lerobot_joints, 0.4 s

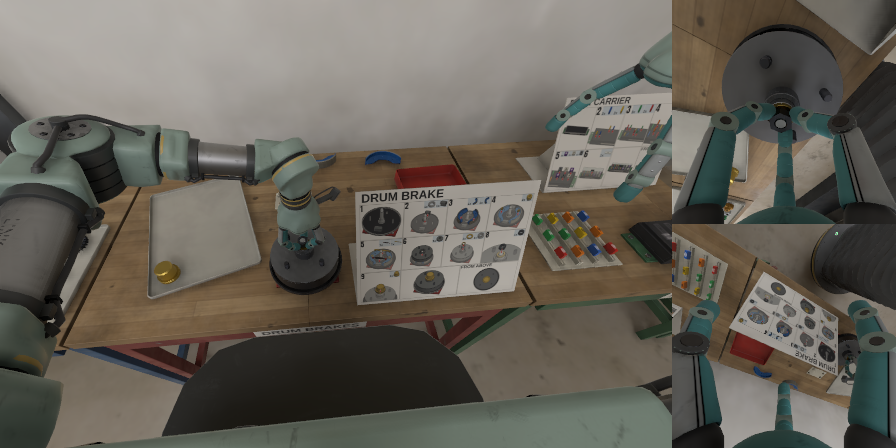R joints -10 122 25 109 -92 111 84, 363 -406 458, 0 0 -100, 0 100 0, 142, tips 0 -82 147, 71 41 147, -71 41 147. L joints 89 17 -106 99 -121 88 -65, 471 38 144, 1 1 -100, -53 -85 -2, 19, tips 0 15 146, 18 -9 146, -15 -7 146. Torso joints 492. Base. Head -5 52. Camera 101 -9 681, 61 -5 -79, -9 -100 0
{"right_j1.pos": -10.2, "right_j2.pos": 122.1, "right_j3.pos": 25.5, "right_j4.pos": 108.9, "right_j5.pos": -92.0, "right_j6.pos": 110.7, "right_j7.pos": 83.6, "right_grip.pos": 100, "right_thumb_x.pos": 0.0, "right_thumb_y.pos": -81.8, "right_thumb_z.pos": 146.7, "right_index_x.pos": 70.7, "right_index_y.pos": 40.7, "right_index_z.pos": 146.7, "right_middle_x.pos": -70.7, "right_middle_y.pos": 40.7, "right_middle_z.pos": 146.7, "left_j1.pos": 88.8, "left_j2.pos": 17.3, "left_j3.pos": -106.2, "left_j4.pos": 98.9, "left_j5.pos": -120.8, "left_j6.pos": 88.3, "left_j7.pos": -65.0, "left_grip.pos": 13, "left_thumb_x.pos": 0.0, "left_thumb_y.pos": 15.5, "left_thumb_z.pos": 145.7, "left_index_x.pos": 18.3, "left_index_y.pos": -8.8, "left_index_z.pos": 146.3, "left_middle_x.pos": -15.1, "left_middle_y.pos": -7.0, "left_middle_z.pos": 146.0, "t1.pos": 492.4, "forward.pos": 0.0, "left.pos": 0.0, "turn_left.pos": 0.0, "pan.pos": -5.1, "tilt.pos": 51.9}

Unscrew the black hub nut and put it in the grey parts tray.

{"right_j1.pos": -10.1, "right_j2.pos": 122.1, "right_j3.pos": 25.5, "right_j4.pos": 109.0, "right_j5.pos": -92.0, "right_j6.pos": 110.8, "right_j7.pos": 83.6, "right_grip.pos": 100, "right_thumb_x.pos": 0.0, "right_thumb_y.pos": -81.8, "right_thumb_z.pos": 146.7, "right_index_x.pos": 70.7, "right_index_y.pos": 40.7, "right_index_z.pos": 146.8, "right_middle_x.pos": -70.7, "right_middle_y.pos": 40.7, "right_middle_z.pos": 146.8, "left_j1.pos": 88.4, "left_j2.pos": 17.6, "left_j3.pos": -105.5, "left_j4.pos": 98.9, "left_j5.pos": -121.1, "left_j6.pos": 88.7, "left_j7.pos": -61.3, "left_grip.pos": 3, "left_thumb_x.pos": 0.0, "left_thumb_y.pos": -1.2, "left_thumb_z.pos": 136.2, "left_index_x.pos": -5.8, "left_index_y.pos": 3.2, "left_index_z.pos": 131.3, "left_middle_x.pos": 7.7, "left_middle_y.pos": 4.7, "left_middle_z.pos": 131.1, "t1.pos": 492.4, "forward.pos": 0.1, "left.pos": -0.2, "turn_left.pos": 0.0, "pan.pos": -5.1, "tilt.pos": 51.9}
